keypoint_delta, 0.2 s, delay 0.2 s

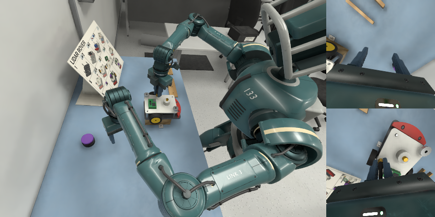R 40 543 564, 0 100 0, 72 0 -70, 15. L -90 553 321, 0 100 0, -85 0 -53, 70. Base. Camera 675, 9 75 65, 99 -12 0

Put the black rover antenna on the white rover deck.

R500503500510500490489500510 L500500500 B500500500
